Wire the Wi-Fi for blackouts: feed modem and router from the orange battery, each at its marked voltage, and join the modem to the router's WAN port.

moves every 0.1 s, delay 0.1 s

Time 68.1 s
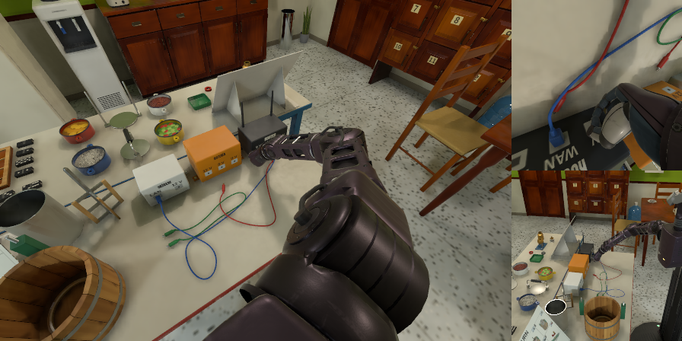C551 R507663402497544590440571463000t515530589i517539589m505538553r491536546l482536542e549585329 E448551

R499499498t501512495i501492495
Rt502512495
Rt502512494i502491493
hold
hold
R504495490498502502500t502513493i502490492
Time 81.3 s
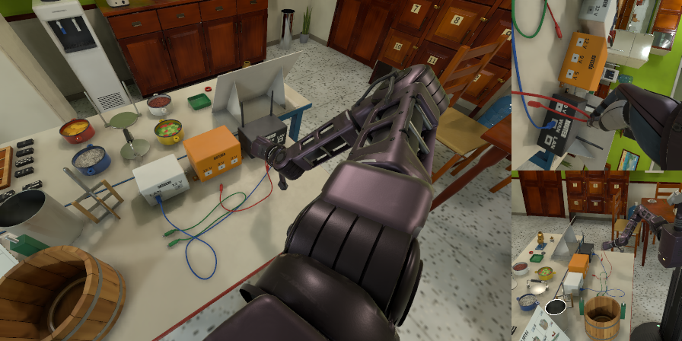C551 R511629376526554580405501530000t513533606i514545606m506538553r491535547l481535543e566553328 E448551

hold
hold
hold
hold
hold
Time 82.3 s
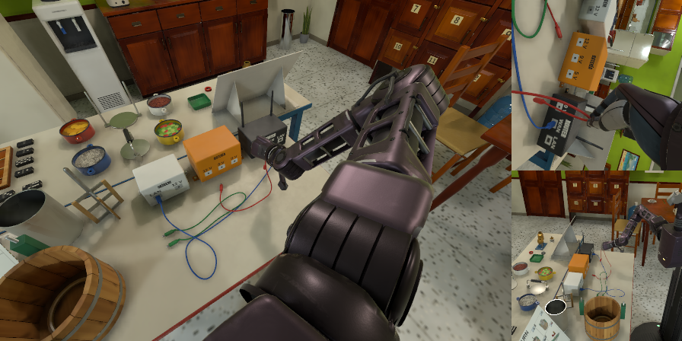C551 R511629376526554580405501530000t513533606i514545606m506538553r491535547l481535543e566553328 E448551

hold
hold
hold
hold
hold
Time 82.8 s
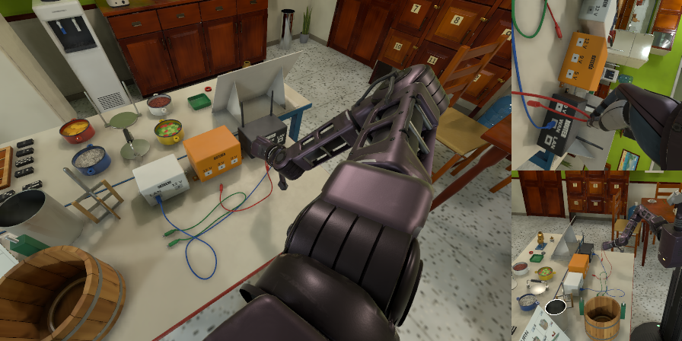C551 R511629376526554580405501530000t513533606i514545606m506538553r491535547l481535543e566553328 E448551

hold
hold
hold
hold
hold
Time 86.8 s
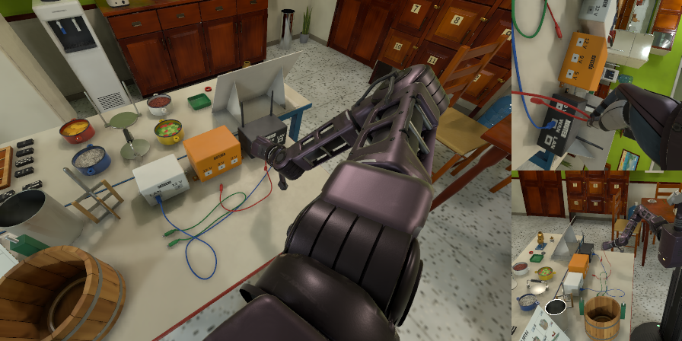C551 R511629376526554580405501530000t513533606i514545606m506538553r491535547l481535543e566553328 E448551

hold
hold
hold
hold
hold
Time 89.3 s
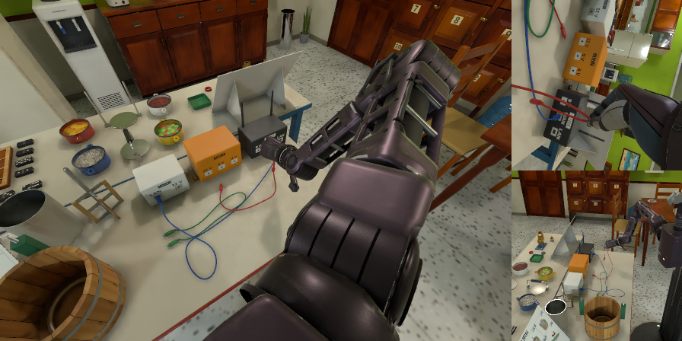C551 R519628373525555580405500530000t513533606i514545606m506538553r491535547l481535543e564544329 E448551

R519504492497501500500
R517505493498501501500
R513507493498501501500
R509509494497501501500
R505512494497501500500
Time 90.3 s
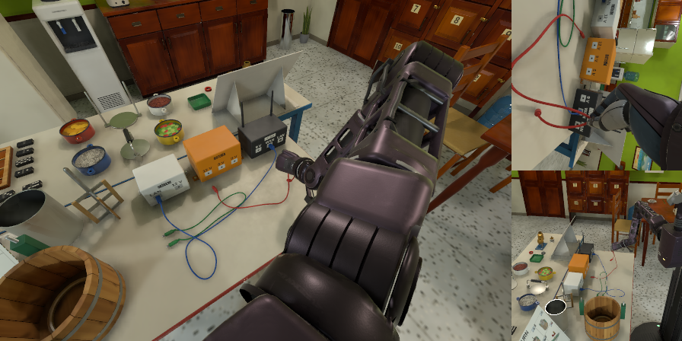C551 R529638366526564573406500533000t513533606i514545606m506538553r491535547l481535543e565546328 E448551

R491513481497501502500
R490514481497501502500
R490515481496501501500
R490517482496501501500
R491518482496501501500
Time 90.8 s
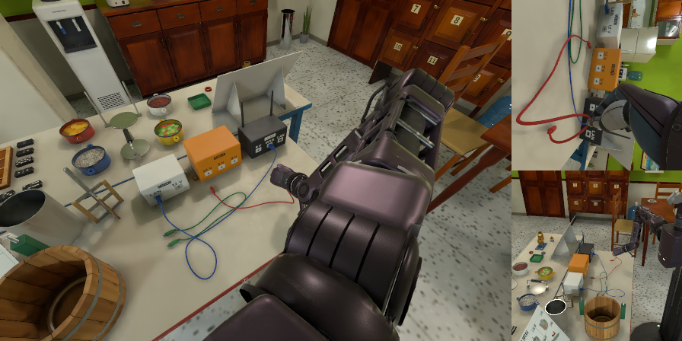C551 R525646357525568568406500535000t513533606i514545606m506538553r491535547l481535543e567555327 E448551

R491518482496501501500
R491518481496501502500
R491518482496501502500
R491517482496501501500
R492516483497501501500
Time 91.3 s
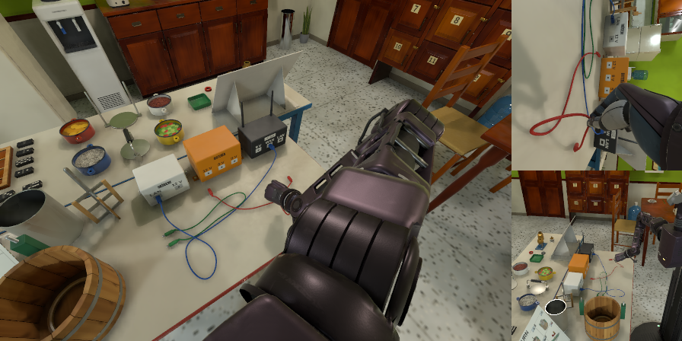C551 R521655347525574563407500537000t513533606i514545606m506538553r491535547l481535543e570567323 E448551

R493516485497501501500
R493514488
R494513490
R495512491
R496510493
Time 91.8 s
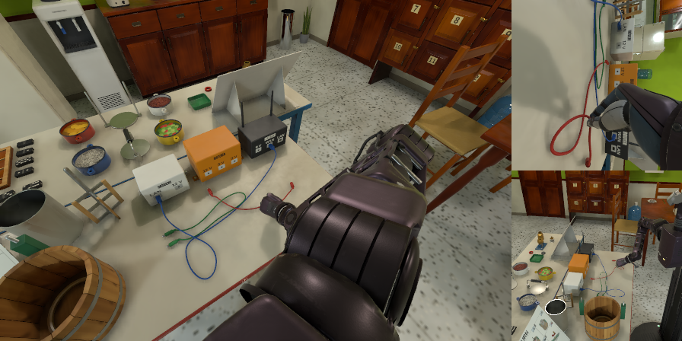C551 R517663340525576560408500538000t513533606i514545606m506538553r491535547l481535543e570578319 E448551

R497508494
R498506495
R498504496
hold
R499501499
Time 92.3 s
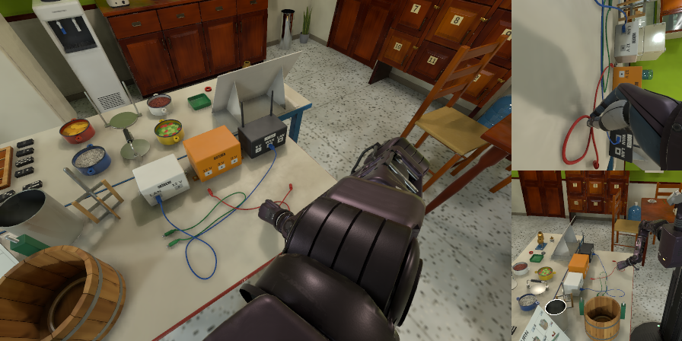C551 R516667338525576560407500538000t513533606i514545606m506538553r491535547l481535543e570582317 E448551

hold
hold
hold
hold
hold
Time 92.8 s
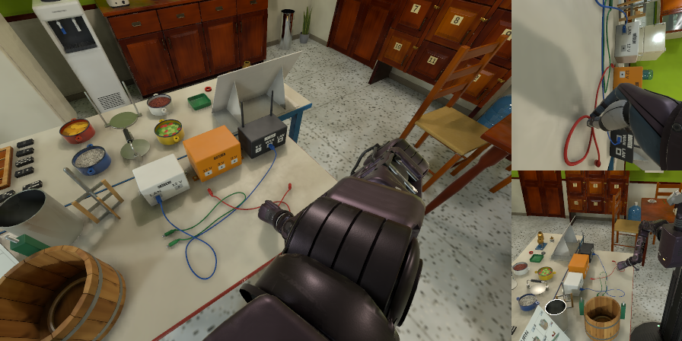C551 R516668337525576560407500538000t513533606i514545606m506538553r491535547l481535543e570583317 E448551

hold
hold
hold
hold
hold
hold
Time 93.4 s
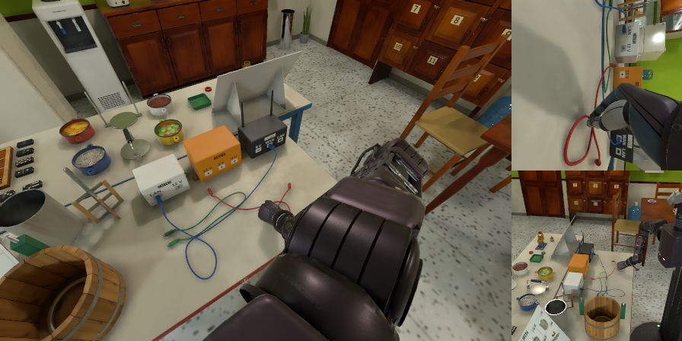C551 R516668338525576560407500538000t513533606i514545606m506538553r491535547l481535543e570583317 E448551

hold
hold
hold
hold
hold
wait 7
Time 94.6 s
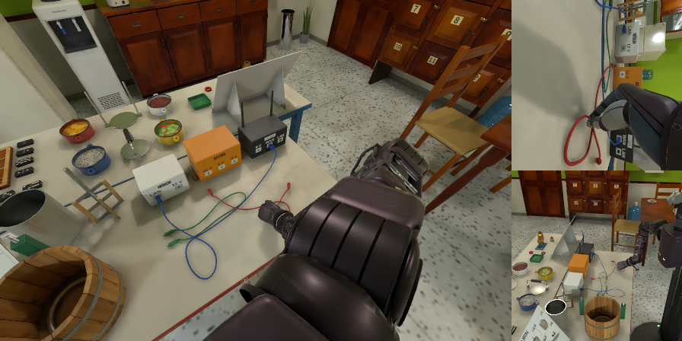C551 R516668338525576560407500538000t513533606i514545606m506538553r491535547l481535543e570583317 E448551

hold
hold
hold
hold
hold
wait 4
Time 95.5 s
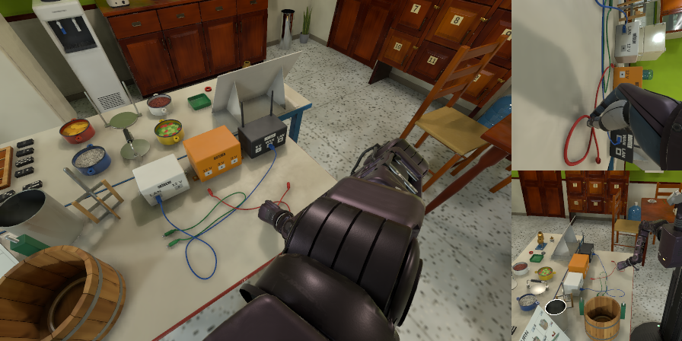C551 R516668338525576560407500538000t513533606i514545606m506538553r491535547l481535543e570583317 E448551

hold
Rt501512496i502489496
Rt501504498i501497499m500499503r500500501l501499502
Rt500492499i499509500m500499506r501499505l500500503
Rt500486499i499516500m500500507r501498507l501499503
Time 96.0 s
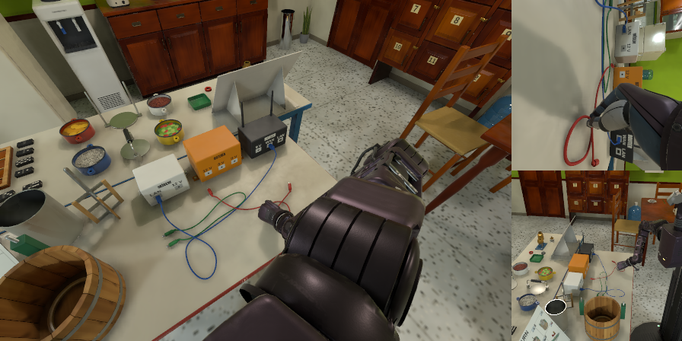C551 R516668338525576560407500538000t513532606i514544606m506537555r491535548l482534544e570583317 E448551

Rt499485499i498518499m500500505r500499506l501499505
Rt500490500i499511499m500500504l501498503
Rm500500502r500500502
Rt500499500r500500501l500500501
Ri500499500
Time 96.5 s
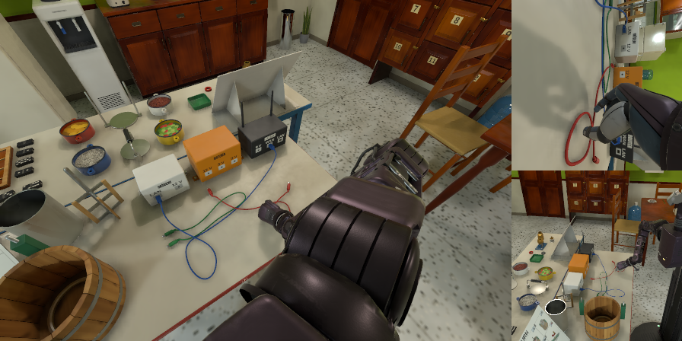C551 R516668338525576560407500538019t513518605i512561605m506537562r492534555l482533549e570583317 E448551

hold
R499499500
R499497499
R499494499
R499490499
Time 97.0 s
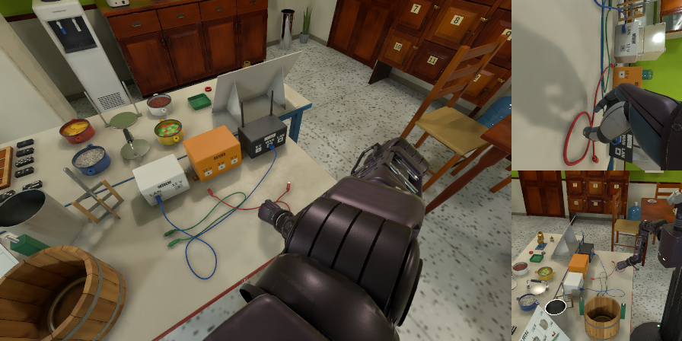C551 R516667337525576560407500538018t513518605i513560605m506537562r492534555l482533550e570582317 E448551

R499486499
R501483501
R503483504500498500500
R507486510501496500500
R512490516502494500500
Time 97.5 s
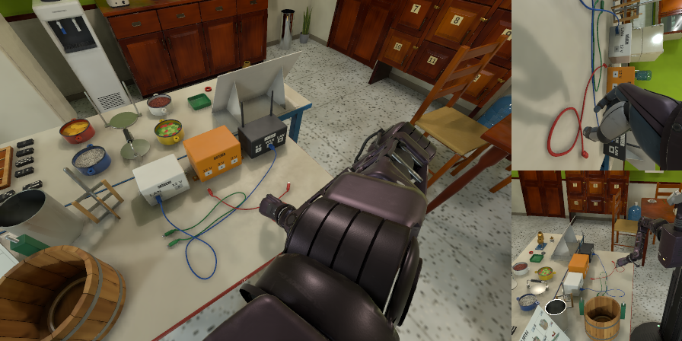C551 R517659339523576560407500536018t513518605i513560605m506537562r492534555l482533550e570576320 E448551

R517494522502492499500
R520497526502490499500
R520500526502489499500
R519502525503489500500
R517503523503489500500
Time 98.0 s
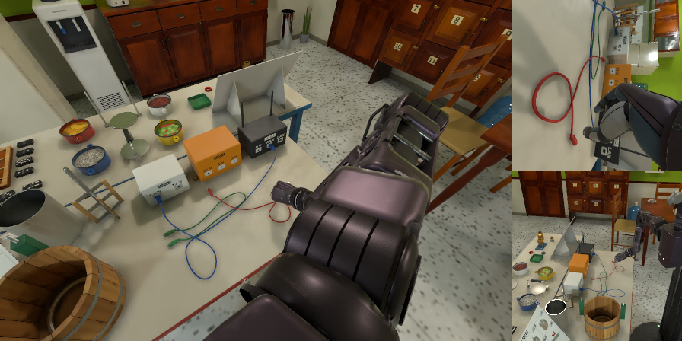C551 R526658351514574566402500520018t512518605i513560605m506537562r492534555l482533550e570563324 E448551

R516504521502490499500
R515504518502491499500
R513503515502492499500
R509502510501495499500
R505501506501497500500
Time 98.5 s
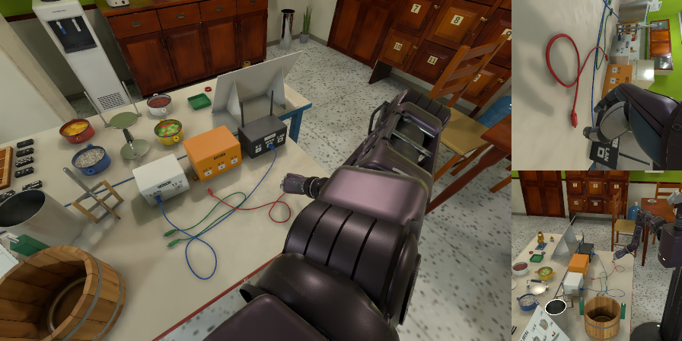C551 R534659361503571570400500504018t512518605i513560605m506537562r492534555l482533550e569561324 E448551

hold
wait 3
R499499500
R498499500
hold
hold
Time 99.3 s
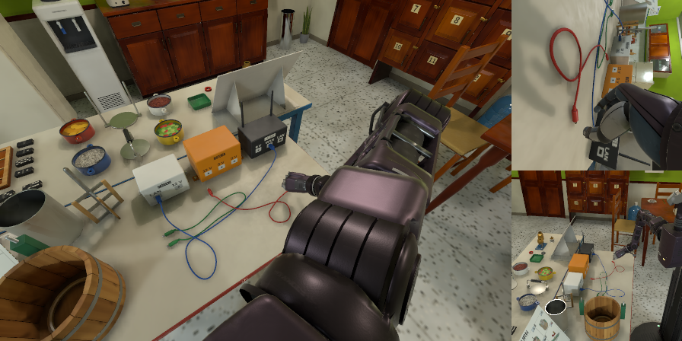C551 R534660362502571571400500502018t512518605i513560605m506537562r492534555l482533550e570562324 E448551

hold
Ri500501500
Rt500496501i500506501
Rt500487501i500516501
Rt500478500i500523500
Rt500476498i500522498
hold
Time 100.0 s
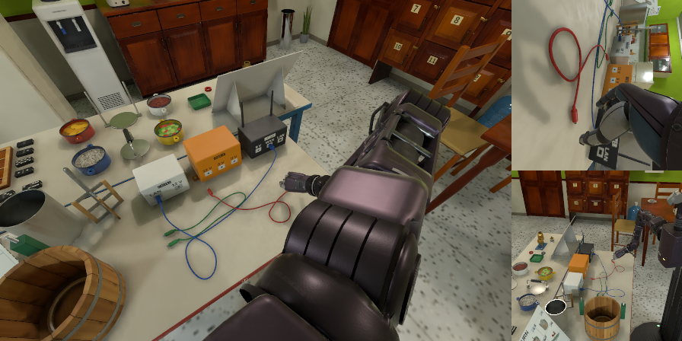C551 R534660362502571571400500502044t512502606i512580606m506537562r492534555l482533550e570562324 E448551

hold
hold
hold
hold
R497501500500504500500t500506501i500494500
R496503501500508500500t500510498i500488493
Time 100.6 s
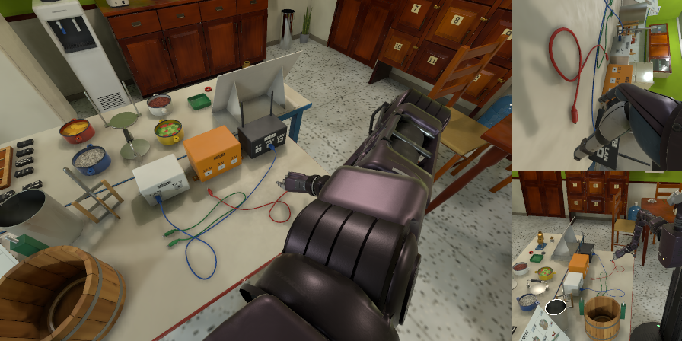C551 R534660362502571571400500503059t512490603i512587604m506537562r492534555l482533550e570562324 E448551

R494505501500513500500t500513493i500487491
R493506502500516499500t500513488i500489487
R493506502500515499500t501511489i501490492
R495505501500511500500t501512493i501489496
R496503500500506500500t501511497i501490499
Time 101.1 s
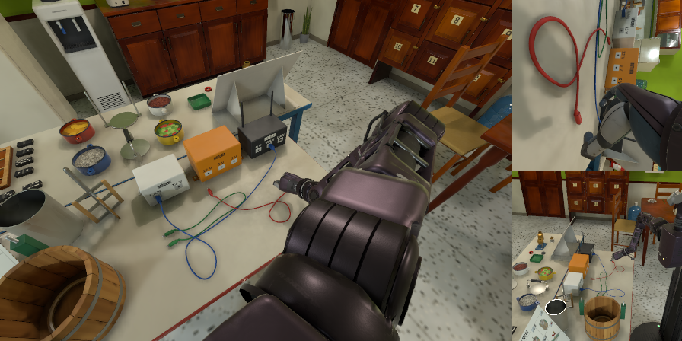C551 R532663363519571568403500526030t513509593i513567592m506537562r492534555l482533550e570567323 E448551

Ri501495499
Rt500504499i501495500
Rt500500499
Ri500497500
Rt500501500
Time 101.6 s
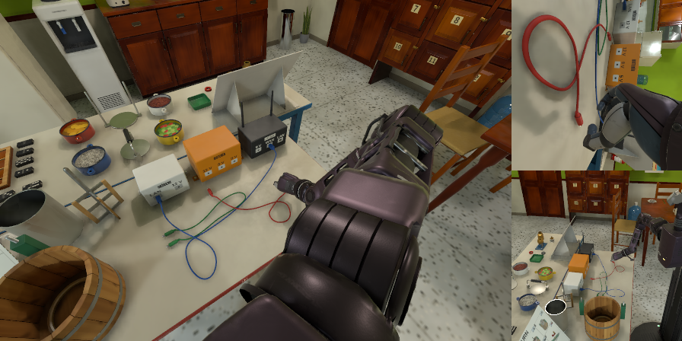C551 R532663363521571567404500529017t514518590i514558592m506537562r492534555l482533550e570568323 E448551

Rt501504500
R500502501
R501505504t501503499i501496499r500500499
R502510508500499500500t500501500i500499500r500499500
R503514510t500503499i501497499r500500499
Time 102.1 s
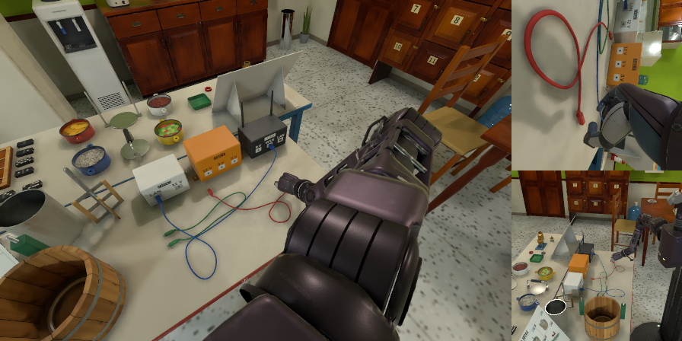C551 R532665365521571567404500529012t515522590i515555591m506537562r492534555l482533550e570569322 E448551

R503515508500499500500t500500501i500502501r500500501
R501513503
R500510500501499500500
R499507499
R499504499500499500500
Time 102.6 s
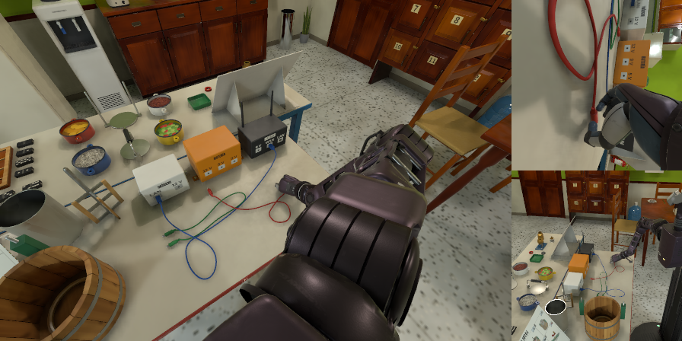C551 R533671367519570568404500527012t515522591i515556592m506537562r492534556l482533550e570577320 E448551

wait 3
Ri499500500
Rt500500499i499500499
hold
R499500500
hold
Rt501504501i501496501
hold
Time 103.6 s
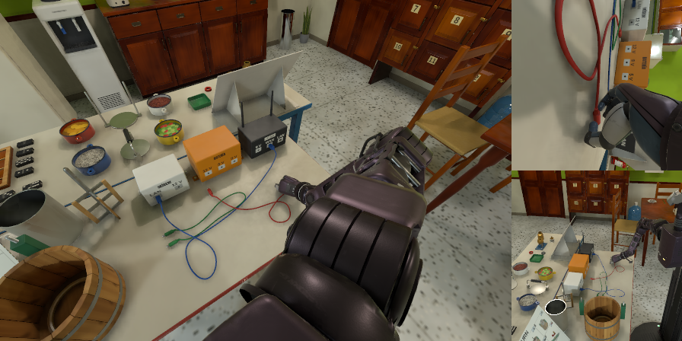C551 R533672367519571568404500527012t514522590i514556591m506537562r492534556l482533550e570578319 E448551

Ri500496501
Rt500503500i500495500
Ri500495500
Rt500502500i501494500
R500499499t500502500i501495500
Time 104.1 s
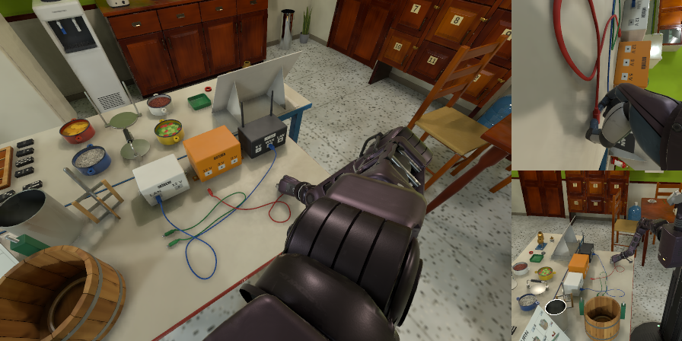C551 R533672368519571568404500527004t514527591i515551592m506537562r492534556l482533550e570578320 E448551

Rt500498499i500499499
Rt501506496i501493495m500500499r500500498l500500499
R499500500t501512493i502489492m500500497l500500498
Rt501508496i501493496r500500497l501500498
Rt501508497i501492496m500500497l501500498
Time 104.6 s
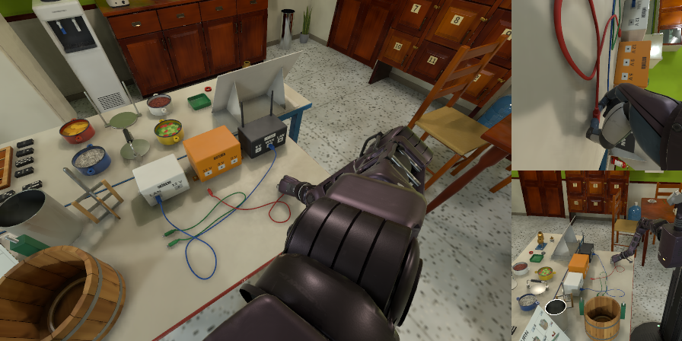C551 R533672368519571568404500527002t514528589i517548591m506537560r492534554l482533549e570578319 E448551

Rt502509496i500490495m500500497r500500498l501500498
Rt501508497i501492496r500500498
Rm500500497r500500498l500500498
Rt502509496i500491495r500500498l500500498
Rt502508497i501492496m500500498r500500498
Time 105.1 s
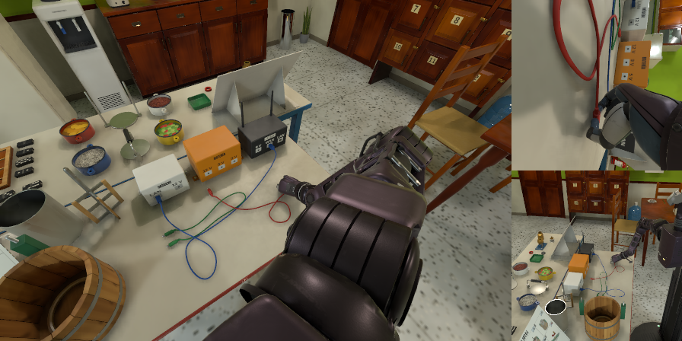C551 R533672367519571568404500527002t514528590i515548592m506537556r492533551l482533546e570578320 E448551

Rm500500498r500500498l500500498
R500496499m500500498r500501498l500501498
R502490500500499499500t501508496m500501498
R509484501499497497500r500501499
R519480502499494495500r500501499l500501499
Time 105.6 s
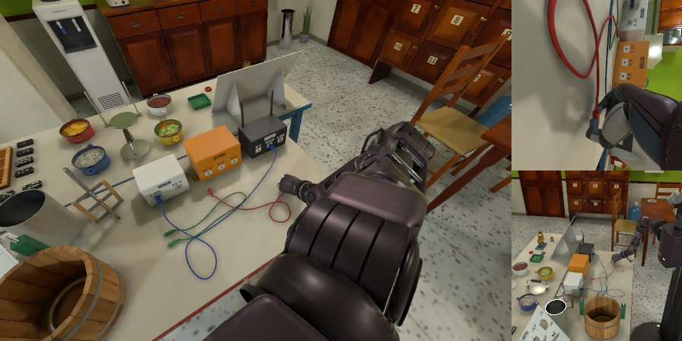C551 R534669367519571568403501526003t515527590i515548592m506537553r492534548l482534543e570575320 E448551

R531480503499491493500
R542482506499489491500
R549486509498487489500
R550490512499486487500r499501499
R543494514499486486500
